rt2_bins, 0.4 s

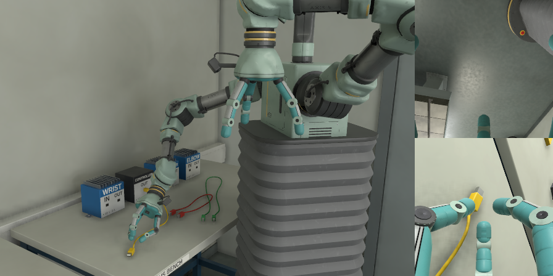R 540 -29 48, 44 69 -57, 88 -23 41, 24, tips 0 -20 147, 17 10 147, -17 10 147. L 299 414 484, 0 0 -100, 0 -100 0, 142, tips 0 82 147, 71 -41 147, -71 -41 147. Base. Camera 537 1131 627, -19 -96 -22, -98 19 1

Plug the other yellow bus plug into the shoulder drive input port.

0 135 137 112 130 128 128 210 128 128 128 128 128 128 128 128 128 128 128 128 128 128 128 0 128 128 128 128 128 128 128 128 128 128 128 128
